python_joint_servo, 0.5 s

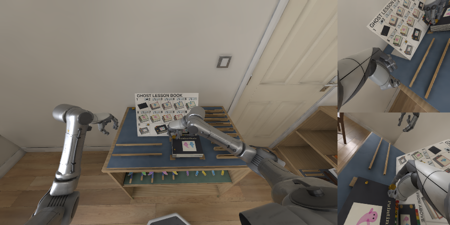R joints 26 40 -35 120 54 -72 -6, 553 -136 873, 3 -1 -100, 46 89 1, 10, tips 15 32 134, 17 67 135, 7 48 67, -11 46 60. L joints 27 20 -4 116 42 -101 -11, 617 224 954, 0 0 -100, -74 67 0, 33, tips 15 -26 134, 26 -75 135, 7 -75 136, -11 -43 71. Torso joints 758. Base. Head -12 41. Camera 138 -17 1464, 73 -15 -66, -20 -98 0
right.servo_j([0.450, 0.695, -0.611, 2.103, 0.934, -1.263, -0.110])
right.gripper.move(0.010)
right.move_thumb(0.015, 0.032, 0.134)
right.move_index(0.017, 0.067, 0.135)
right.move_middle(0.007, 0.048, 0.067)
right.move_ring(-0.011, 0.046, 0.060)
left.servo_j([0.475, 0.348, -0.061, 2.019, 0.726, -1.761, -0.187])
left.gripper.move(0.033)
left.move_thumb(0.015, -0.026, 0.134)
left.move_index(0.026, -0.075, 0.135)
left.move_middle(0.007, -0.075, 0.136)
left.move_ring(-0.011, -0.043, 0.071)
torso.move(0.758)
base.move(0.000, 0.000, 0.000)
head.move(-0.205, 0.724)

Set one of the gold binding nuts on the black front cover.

right.servo_j([0.449, 0.694, -0.613, 2.098, 0.932, -1.259, -0.114])
right.gripper.move(0.000)
right.move_thumb(0.016, 0.046, 0.130)
right.move_index(0.018, 0.053, 0.131)
right.move_middle(0.007, 0.049, 0.067)
right.move_ring(-0.011, 0.045, 0.061)
left.move_thumb(0.015, -0.026, 0.135)
left.move_ring(-0.011, -0.044, 0.071)
